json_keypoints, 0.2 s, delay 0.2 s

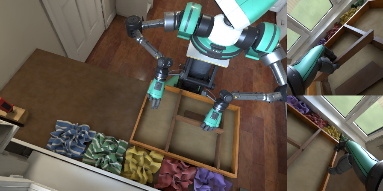R 496 -239 920, 0 0 -100, 100 1 0, 70, tips 15 4 125, 23 89 125, 6 89 125, -10 41 66, -22 39 60. L 508 60 817, 7 0 -100, -98 16 -7, 3, tips 16 -35 124, 21 -54 125, 5 -52 125, -12 -49 122, -27 -49 109. Base. Camera 943 -235 1764, -47 -8 -88, -30 95 7
{"right": {"points": [496.1, -239.4, 1039.6, 450.8, -239.4, 919.8, 540.5, -238.7, 919.4], "thumb": [14.7, 4.2, 124.5], "index": [23.3, 89.0, 125.2], "middle": [6.4, 89.0, 125.2], "ring": [-9.9, 40.7, 65.9], "little": [-21.5, 39.4, 59.6]}, "left": {"points": [500.2, 60.4, 936.2, 496.7, 61.8, 815.8, 519.4, 58.1, 817.3], "thumb": [15.7, -35.0, 124.2], "index": [21.0, -53.7, 125.5], "middle": [4.6, -52.3, 125.0], "ring": [-12.4, -49.1, 121.8], "little": [-26.7, -48.8, 109.0]}, "base": [0.0, 0.0, 0.000]}

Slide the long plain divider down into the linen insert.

{"right": {"points": [496.1, -239.6, 1039.5, 450.7, -239.6, 919.7, 540.7, -238.9, 919.3], "thumb": [14.7, 3.6, 124.3], "index": [23.3, 89.9, 125.9], "ring": [-9.9, 40.8, 65.7], "little": [-21.4, 39.5, 59.7]}, "left": {"points": [499.8, 59.9, 933.1, 497.8, 61.1, 812.7, 517.5, 57.8, 814.0], "thumb": [12.8, -65.0, 110.3], "index": [19.3, -34.3, 115.8], "middle": [4.6, -48.3, 123.0], "ring": [-11.1, -42.5, 118.6], "little": [-26.7, -48.8, 108.9]}, "base": [0.0, 0.1, 0.000]}
